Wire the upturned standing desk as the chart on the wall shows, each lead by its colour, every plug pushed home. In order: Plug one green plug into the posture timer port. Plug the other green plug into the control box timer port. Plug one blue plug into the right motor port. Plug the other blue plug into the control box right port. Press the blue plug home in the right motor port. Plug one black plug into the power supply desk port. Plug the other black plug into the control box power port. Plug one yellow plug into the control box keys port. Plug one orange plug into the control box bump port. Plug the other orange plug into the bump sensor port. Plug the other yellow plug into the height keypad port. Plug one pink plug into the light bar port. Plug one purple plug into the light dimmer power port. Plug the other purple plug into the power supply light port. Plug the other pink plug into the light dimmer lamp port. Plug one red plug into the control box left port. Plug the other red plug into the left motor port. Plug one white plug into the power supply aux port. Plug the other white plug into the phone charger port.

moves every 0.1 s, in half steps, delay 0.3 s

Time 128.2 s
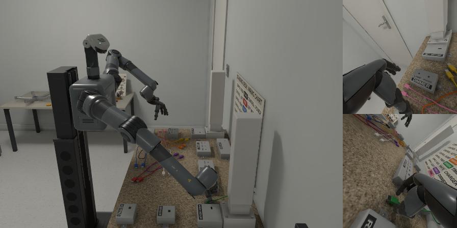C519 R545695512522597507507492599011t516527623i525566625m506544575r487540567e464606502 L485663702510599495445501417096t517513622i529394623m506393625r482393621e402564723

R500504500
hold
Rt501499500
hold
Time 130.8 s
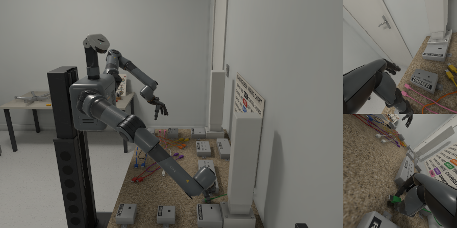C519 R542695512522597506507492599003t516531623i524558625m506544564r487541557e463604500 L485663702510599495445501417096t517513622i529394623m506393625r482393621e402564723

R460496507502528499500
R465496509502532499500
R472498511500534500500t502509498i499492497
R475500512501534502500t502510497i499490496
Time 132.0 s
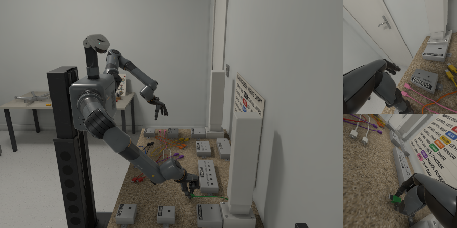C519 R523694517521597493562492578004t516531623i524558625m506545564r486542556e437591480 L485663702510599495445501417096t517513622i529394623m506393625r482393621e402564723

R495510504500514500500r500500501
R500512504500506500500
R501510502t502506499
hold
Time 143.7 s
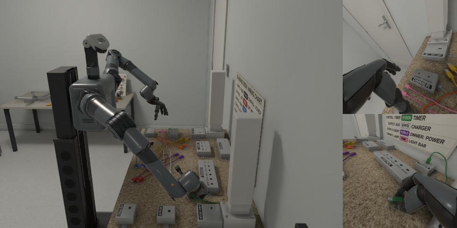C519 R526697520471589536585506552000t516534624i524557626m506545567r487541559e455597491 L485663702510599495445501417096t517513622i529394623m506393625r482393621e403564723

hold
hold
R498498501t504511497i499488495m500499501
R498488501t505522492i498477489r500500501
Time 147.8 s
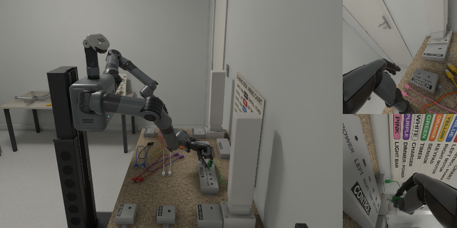C519 R549676552513549414594467495000t518535624i524556625m506545564r486543557e481598538 L485663702510599495445501417096t517513622i529394623m506393625r482393621e402564723

R504520505
R501512502
hold
Rt509537481
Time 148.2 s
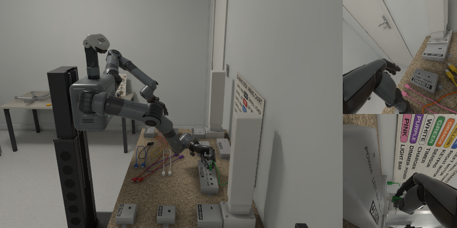C519 R552681557508544410594466492000t518535624i524556625m506545564r486543557e480608549 L485663702510599495445501417096t517513622i529394623m506393625r482393621e402564723

hold
hold
hold
R502502499499502503500
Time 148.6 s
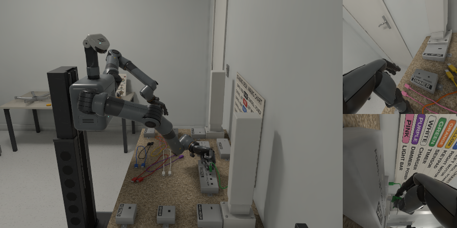C519 R552683557509544411594466492000t518535624i524556625m506545564r486543557e479609549 L485663702510599495445501417096t517513622i529394623m506393625r482393621e402564723

R501504497500504504500
R501506497500506506500
R503504497499506509500
R503504497499504509500
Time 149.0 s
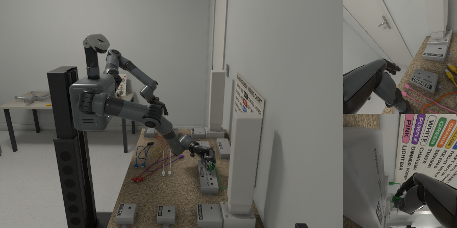C519 R552683557509544411594466492000t518535624i524556625m506545564r486543557e479609549 L485663702510599495445501417096t517513622i529394623m506393625r482393621e402564723

R501504497500504506500
R499506498e494514500
hold
R500504500
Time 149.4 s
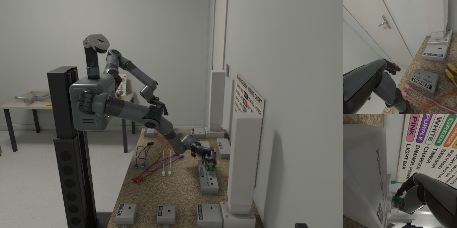C519 R552684556502544410595471488000t518535624i524556625m506545564r486543557e479611551 L485663702510599495445501417096t517513622i529394623m506393625r482393621e402564723

R501506502
hold
R500506500
hold
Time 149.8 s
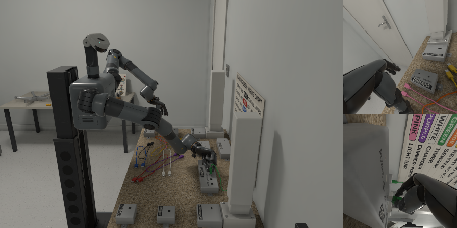C519 R552685556500544410595473487000t517535624i524556625m506545564r486543557e478613551 L485663702510599495445501417096t517513622i529394623m506393625r482393621e403564723

hold
hold
R498504501
R498500501
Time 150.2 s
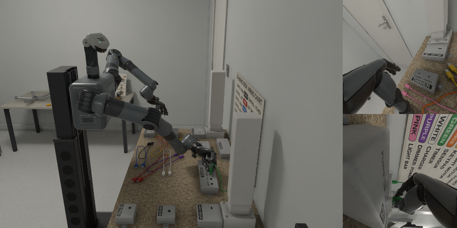C519 R553685556500544410595472487000t517535624i524556625m506545564r486543557e478613552 L485663702510599495445501417096t517513622i529394623m506393625r482393621e403564723

hold
R499500503
R499502503
R501504502
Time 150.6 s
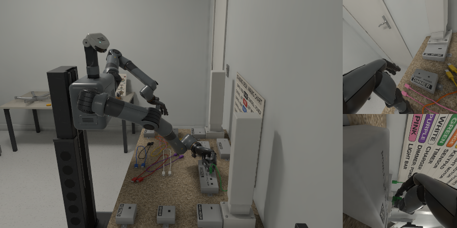C519 R552685556500544410595472487000t517535624i524556625m506545564r486543557e478613551 L485663702510599495445501417096t517513622i529394623m506393625r482393621e403564723

R500504500
hold
hold
hold
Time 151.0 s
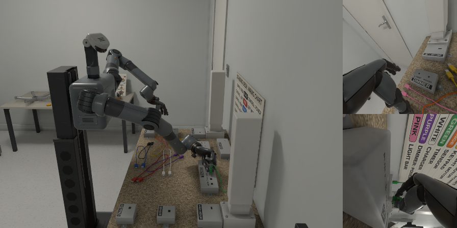C519 R552685557500544410595473487000t517535624i524556625m506545564r486543557e478613552 L485663702510599495445501417096t517513622i529394623m506393625r482393621e403564723

R500504500
R501504502
R500504504
Rt509537482i498464478
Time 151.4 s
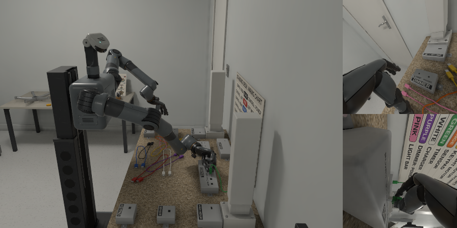C519 R552686557500544410595473487000t517535624i524556625m506545564r486543557e477613552 L485663702510599495445501417096t517513622i529394623m506393625r482393621e403564723

R500506504
R500506504504500500500
R499508503509500501500
R496508501513500501500
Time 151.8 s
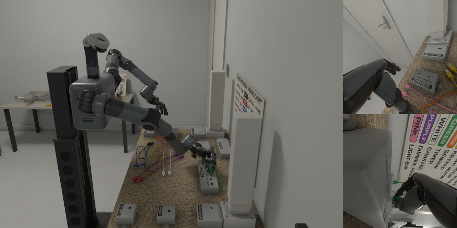C519 R552686557500544410595472487000t517535624i524556625m506545564r486543557e477614552 L485663702510599495445501417096t517513622i529394623m506393625r482393621e403564723

R496508501515498501500
R496506501515498501500
hold
hold
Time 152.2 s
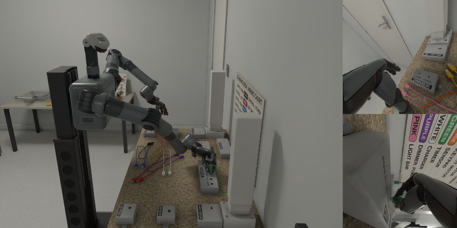C519 R552687557500550413595473485000t515536624i524556626m506545564r486543557e478613551 L485663702510599495445501417096t517513622i529394623m506393625r482393621e403564723

R496506506503500501500
hold
R495508508
R495510508
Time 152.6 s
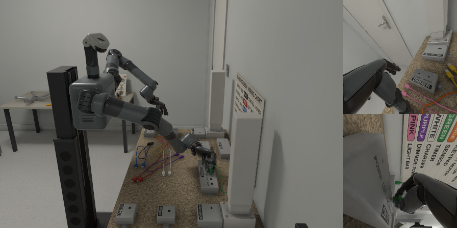C519 R552687557501554416595473484000t515537623i524557626m506545564r486543557e478611548 L485663702510599495445501417096t517513622i529394623m506393625r482393621e403564723

R495512508
R496512506
R496514506t511535482i497462476
R496516506
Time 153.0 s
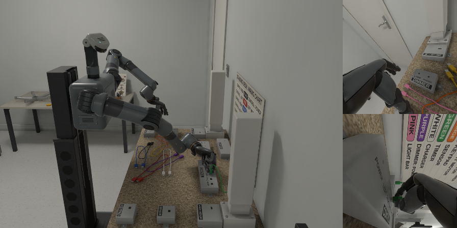C519 R552687557501554416595473484000t515537623i524557626m506545564r486543557e478612548 L485663702510599495445501417096t517513622i529394623m506393625r482393621e403564723

hold
hold
R494516507
R495518508
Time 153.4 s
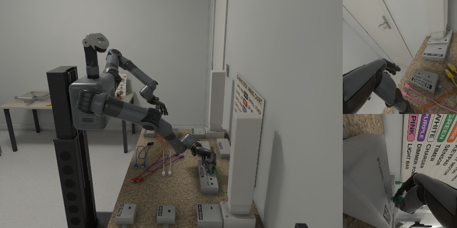C519 R552687557502553416595472484000t515537623i524557626m506545564r486543557e478612548 L485663702510599495445501417096t517513622i529394623m506393625r482393621e403564723

hold
R494518507
R496520506
R496520506t513534482
hold
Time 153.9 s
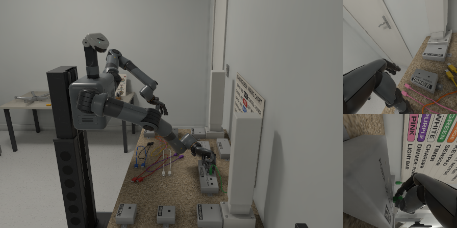C519 R552688558502553415595472484000t515537623i524557626m506545564r486543557e478613549 L485663702510599495445501417096t517513622i529394623m506393625r482393621e403564723

R494514507
hold
hold
R497510503
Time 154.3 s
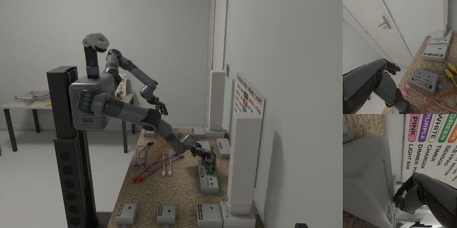C519 R552689558502553416595472484000t515537623i524557626m506545564r486543557e478613549 L485663702510599495445501417096t517513622i529394623m506393625r482393621e403564723

R498506501
R500502500
R501498497
R501496497
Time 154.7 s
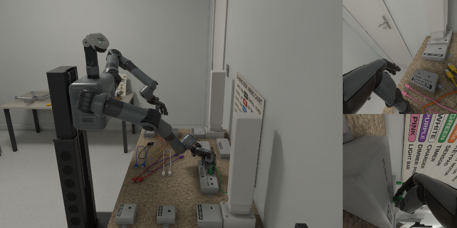C519 R552689558502554416595473484000t516537623i524557626m506545564r486543557e478613549 L485663702510599495445501417096t517513622i529394623m506393625r482393621e403564723

R500496500
R500496500
hold
hold
